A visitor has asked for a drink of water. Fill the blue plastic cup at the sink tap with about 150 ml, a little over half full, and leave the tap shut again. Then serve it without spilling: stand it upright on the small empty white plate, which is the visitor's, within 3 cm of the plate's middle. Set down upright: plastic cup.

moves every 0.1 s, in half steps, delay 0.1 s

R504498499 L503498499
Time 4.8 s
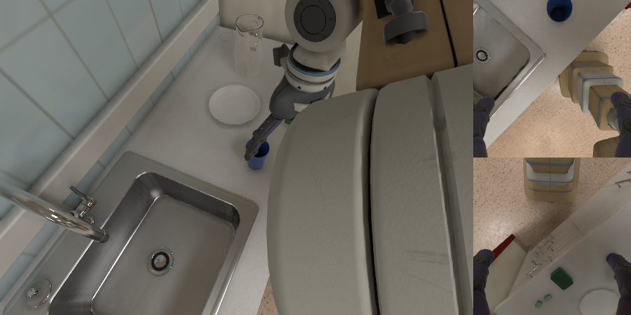C560 R597593333500600500407500464126t500426646i500574647e655519328 L522591312500600500593500536126t500575646i500426647e518518256

R504502499 L503500499
R503512499e491522508 L505510497e499514504
R503524497e488542511 L505524497e501528503
R503536497e490554511 L503538499e501540503
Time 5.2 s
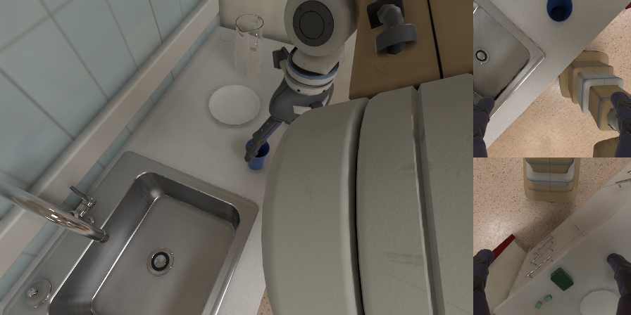C560 R597595333500600500407500464126t500426646i500574647e655521329 L522593312500600500593500536126t500575646i500426647e517519256

R504548499e489558515 L503546499e497546503
R504554499e490560518 L504552499e494548504
R505548497e490556511 L504546499e497546503
R503540497e492552506 L503540497e499542502
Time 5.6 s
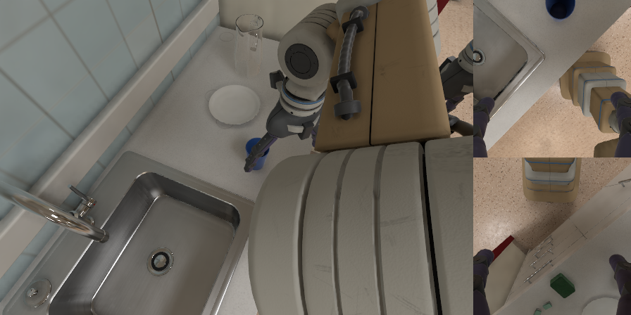C560 R597606333500600500407500464126t500426646i500574647e653533332 L522604312500600500593500536126t500575646i500426647e517528256

R503538497e492550506 L503536497e499542502
R503540497e492550506 L503538499e499542504
R504540499e492548506 L503538499e501540504
R504540499e494550506 L504540499e501542504
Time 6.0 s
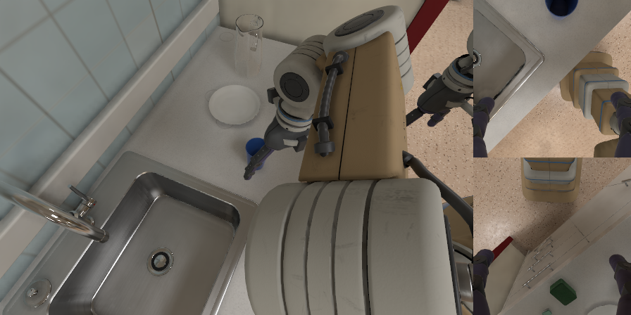C560 R597615333500600500407500464126t500426646i500574647e652543334 L522613312500600500593500536126t500575646i500426647e517537256

R503538499e495546503 L504536499e501542503
R503538497e496544501 L503536499e501542503
R503538497e496542501 L503538497e501542503
R504538499e497542501 L503538497e501542503
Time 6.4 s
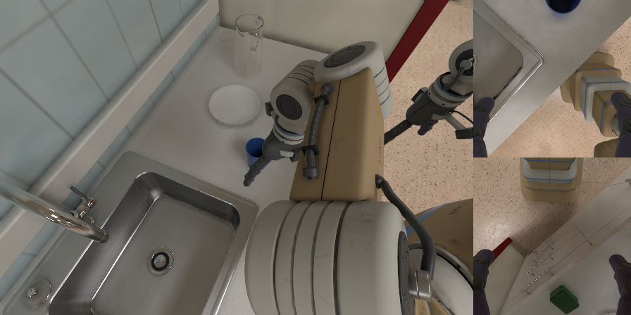C560 R596623333500600500407500464126t500426646i500574647e651553335 L522622312500600500593500536126t500575646i500426647e517546256

R504536499e499540497 L504534499e503540503
R505526497e499534491 L504524499e508536503
R503512497e498520493 L504510499e506522502
L503502497
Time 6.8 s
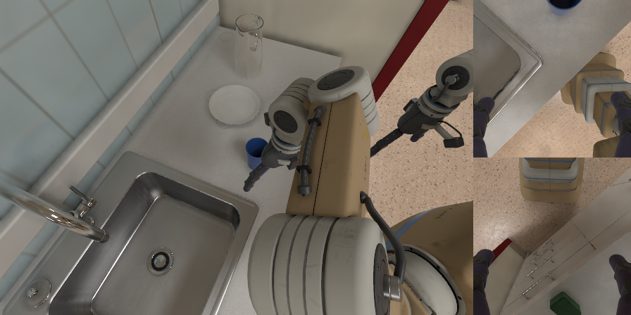C560 R597630333500600500407500464126t500426646i500574647e651561334 L522629312500600500593500536126t500575646i500426647e518554256

hold
hold
hold
R504498499 Lt500499500i500501500
L504498501502500501500t500488500i500512500
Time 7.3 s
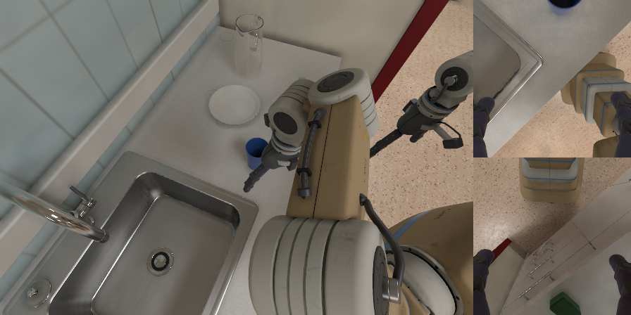C560 R596630333500600500407500464126t500426646i500574647e651562334 L522629312500600500593500536126t500575646i500426647e518555255

L503502505505500504500i500512500
L503506511509498505500t500489500i500511500
L502510518515496507500t500499501i500504501
L500516525520496509500t500487502i500522502
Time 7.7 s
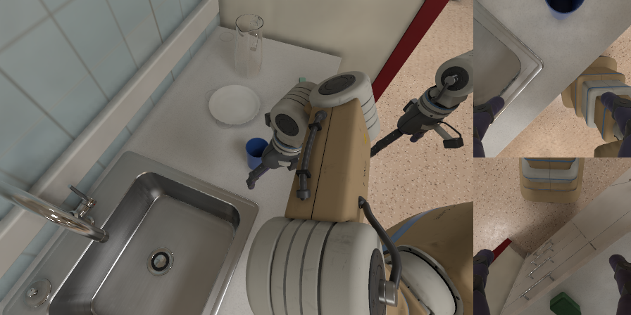C560 R597630333500600500407500464126t500426646i500574647e651562334 L522630314498600504593501537106t500562646i500439647e516556255

L501520530523496512500t500501499i500501499e475520500
L502522532525496513500t500501498e470526507
L501520534525496513500t500504498e475522506
L501520536527496513500
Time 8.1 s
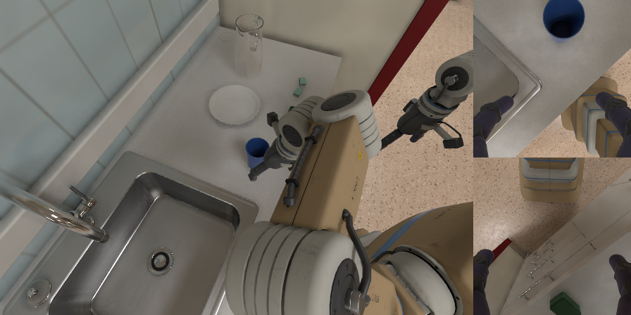C560 R597630333500600500407500464126t500426646i500574647e651562334 L522635321489597521591502540101t500560646i500443647e511560255

L501522534527496513500i500498500
L502520532525496513500
L501522534526496511500e487516525
L501522534527496513500e483522532
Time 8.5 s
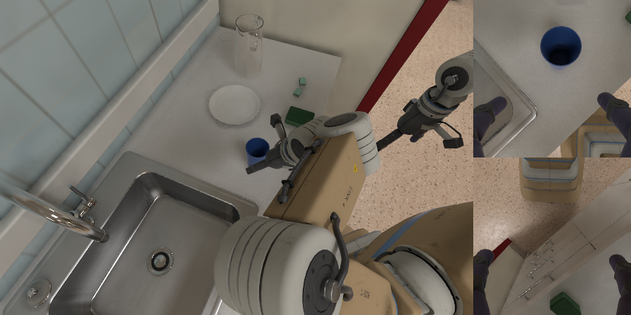C560 R597630333500600500407500464126t500426646i500574647e651562334 L521640329479590537590502544103t500559646i500440646e510562259

L499524534527494513500e489520540
L500522532525496513500e495518545
L502522532525496513500e495520551
L501518528522496510500e501518549
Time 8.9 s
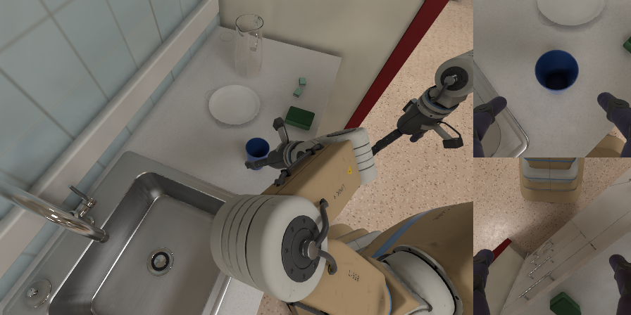C560 R597630333500600500407500464126t500426646i500574647e651562334 L520644336471581551588502547103t500559646i500440647e509564265

L502512524518498508500
L502506513513500506500
L502504507507500504500
hold
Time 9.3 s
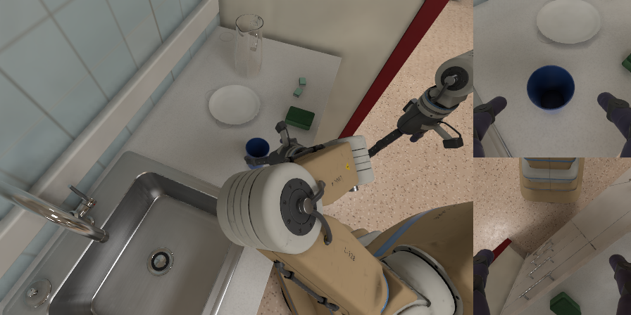C560 R597630333500600500407500464126t500426646i500574647e651562334 L520648342466572560587500549103t500559646i500440647e510567274

hold
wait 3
L505494497
L507494498
hold
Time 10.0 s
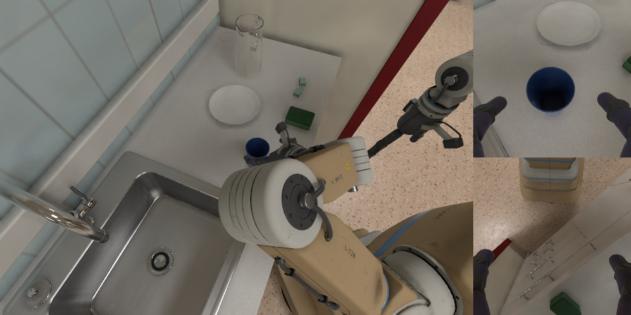C560 R597630333500600500407500464126t500426646i500574647e651562334 L520648342465571561587501549103t500559646i500440647e511566274

hold
hold
L500500500t500495500i500505500
L499506502502500501500
L498514506i500505500
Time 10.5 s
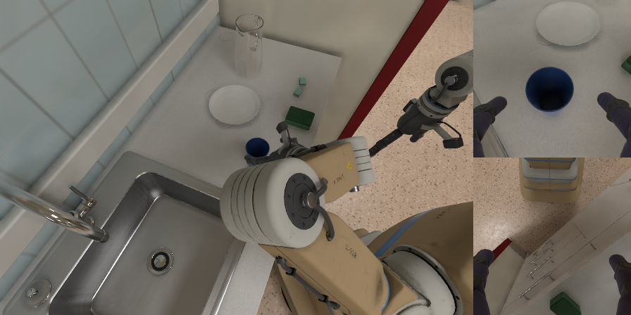C560 R597630333500600500407500464126t500426646i500574647e651562334 L520648342465571561587501549101t500559646i500441647e510566275

L495520509t500498500i500504500
L494524511t500502500i500501500
L494528511t500495501i500512501e482536521
L494528511t500499500i500501500e476544521
